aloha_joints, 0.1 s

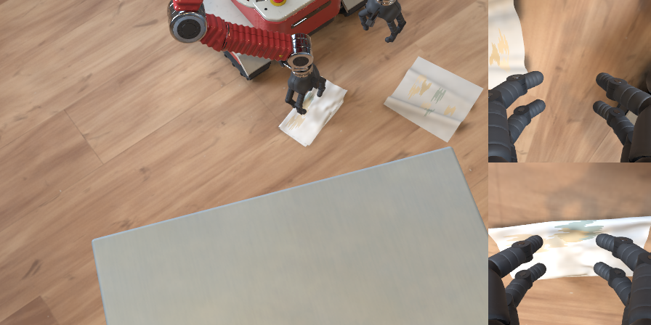R joints 43 26 -63 85 17 -61 -46, 432 -138 49, 12 3 -99, -24 97 0, 57, tips 18 -36 147, 18 37 147, -18 36 146, -18 -37 147. L joints 36 22 -43 106 17 -92 64, 429 130 172, 0 0 -100, -95 -31 0, 57, tips 18 36 147, 18 -37 147, -18 -37 146, -18 37 146. Torso joints 5. Camera 1357 -884 2164, -37 20 -91, 58 81 -6
[0.620, 0.388, -0.751, 1.854, 0.302, -1.603, 1.112, 0.45, 0.018, 0.036, 0.147, 0.018, -0.037, 0.147, -0.018, -0.037, 0.146, -0.018, 0.037, 0.146, 0.756, 0.460, -1.099, 1.476, 0.292, -1.072, -0.805, 0.45, 0.018, -0.036, 0.147, 0.018, 0.037, 0.147, -0.018, 0.036, 0.146, -0.018, -0.037, 0.147, 0.005]

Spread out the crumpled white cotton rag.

[0.620, 0.388, -0.751, 1.853, 0.303, -1.602, 1.111, 0.45, 0.018, 0.037, 0.146, 0.018, -0.037, 0.147, -0.018, -0.036, 0.147, -0.018, 0.036, 0.147, 0.764, 0.449, -1.110, 1.433, 0.300, -1.039, -0.836, 0.46, 0.018, -0.036, 0.147, 0.018, 0.036, 0.146, -0.018, 0.037, 0.146, -0.018, -0.037, 0.147, 0.005]
